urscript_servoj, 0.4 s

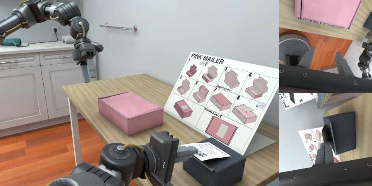R joints 81 59 -110 107 21 -37 -8, 692 -334 102, 97 18 -18, -17 -3 -98, 0. L joints 122 38 -110 111 -48 27 10, 514 132 191, 6 -51 -86, 25 -83 50, 54. Torso joints 606. Base. Camera 409 -725 425, 33 88 -34, 94 -35 0
servoj([1.4135, 1.0352, -1.9133, 1.8670, 0.3736, -0.6372, -0.1335]) # right
rq_move(255) # right
servoj([2.1237, 0.6606, -1.9181, 1.9289, -0.8407, 0.4633, 0.1692]) # left
rq_move(130) # left
set_torso([0.606])
set_base([0.000, 0.000, 0.0000])

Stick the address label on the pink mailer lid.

servoj([1.4688, 1.0410, -1.8938, 1.9428, 0.2994, -0.7091, -0.1034]) # right
servoj([2.1461, 0.5690, -1.9487, 1.8189, -0.8999, 0.4550, 0.1157]) # left
rq_move(123) # left
set_torso([0.604])
set_base([0.000, 0.000, -0.0001])
